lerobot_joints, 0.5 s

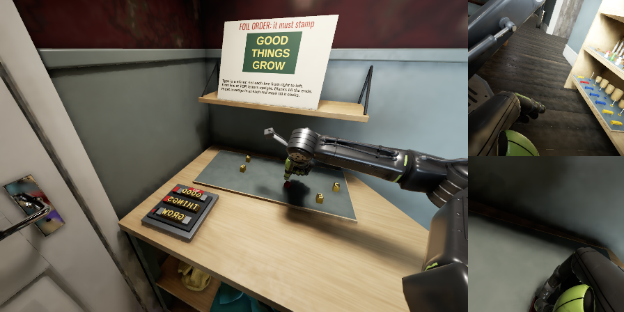R joints 106 75 -103 111 57 -87 105, 482 -440 905, 19 10 -98, 42 -91 -1, 0, tips 16 42 122, 17 54 123, 7 43 72, -10 41 64, -21 39 58. L joints 20 0 128 35 62 67 35, -62 380 402, -65 52 -56, 66 75 -6, 96, tips 15 12 123, 21 -106 124, 4 -106 125, -13 -107 122, -28 -104 102. Torso joints 305. Base. Head -26 31. Camera 101 -41 1298, 77 -38 -51, -44 -90 0
{"right_j1.pos": 106.3, "right_j2.pos": 75.2, "right_j3.pos": -103.0, "right_j4.pos": 110.8, "right_j5.pos": 56.7, "right_j6.pos": -87.4, "right_j7.pos": 104.7, "right_grip.pos": 0, "right_thumb_x.pos": 15.9, "right_thumb_y.pos": 41.8, "right_thumb_z.pos": 121.7, "right_index_x.pos": 16.8, "right_index_y.pos": 53.6, "right_index_z.pos": 122.7, "right_middle_x.pos": 6.6, "right_middle_y.pos": 43.5, "right_middle_z.pos": 72.1, "right_ring_x.pos": -9.8, "right_ring_y.pos": 40.6, "right_ring_z.pos": 64.2, "right_little_x.pos": -21.3, "right_little_y.pos": 39.3, "right_little_z.pos": 58.0, "left_j1.pos": 20.0, "left_j2.pos": -0.1, "left_j3.pos": 127.8, "left_j4.pos": 34.6, "left_j5.pos": 61.9, "left_j6.pos": 67.1, "left_j7.pos": 35.3, "left_grip.pos": 100, "left_thumb_x.pos": 15.0, "left_thumb_y.pos": 12.0, "left_thumb_z.pos": 123.1, "left_index_x.pos": 21.1, "left_index_y.pos": -105.7, "left_index_z.pos": 124.2, "left_middle_x.pos": 4.0, "left_middle_y.pos": -106.2, "left_middle_z.pos": 125.3, "left_ring_x.pos": -12.6, "left_ring_y.pos": -106.9, "left_ring_z.pos": 121.5, "left_little_x.pos": -28.2, "left_little_y.pos": -104.4, "left_little_z.pos": 102.2, "t1.pos": 305.3, "forward.pos": 0.0, "left.pos": 0.0, "turn_left.pos": 0.0, "pan.pos": -25.9, "tilt.pos": 30.7}

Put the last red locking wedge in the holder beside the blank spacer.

{"right_j1.pos": 106.4, "right_j2.pos": 72.6, "right_j3.pos": -102.9, "right_j4.pos": 108.2, "right_j5.pos": 58.1, "right_j6.pos": -90.6, "right_j7.pos": 101.9, "right_grip.pos": 22, "right_thumb_x.pos": 14.9, "right_thumb_y.pos": 21.3, "right_thumb_z.pos": 124.1, "right_index_x.pos": 17.1, "right_index_y.pos": 72.3, "right_index_z.pos": 125.6, "right_middle_x.pos": 6.6, "right_middle_y.pos": 43.5, "right_middle_z.pos": 74.0, "right_ring_x.pos": -9.7, "right_ring_y.pos": 41.4, "right_ring_z.pos": 64.1, "right_little_x.pos": -21.3, "right_little_y.pos": 39.9, "right_little_z.pos": 57.8, "left_j1.pos": 19.9, "left_j2.pos": 0.0, "left_j3.pos": 127.7, "left_j4.pos": 34.3, "left_j5.pos": 61.9, "left_j6.pos": 67.2, "left_j7.pos": 35.5, "left_grip.pos": 100, "left_thumb_x.pos": 15.0, "left_thumb_y.pos": 12.0, "left_thumb_z.pos": 123.1, "left_index_x.pos": 21.1, "left_index_y.pos": -105.6, "left_index_z.pos": 124.2, "left_middle_x.pos": 4.0, "left_middle_y.pos": -106.2, "left_middle_z.pos": 125.3, "left_ring_x.pos": -12.6, "left_ring_y.pos": -106.9, "left_ring_z.pos": 121.5, "left_little_x.pos": -28.2, "left_little_y.pos": -104.4, "left_little_z.pos": 102.2, "t1.pos": 305.5, "forward.pos": -0.1, "left.pos": -0.3, "turn_left.pos": 0.0, "pan.pos": -25.9, "tilt.pos": 30.7}
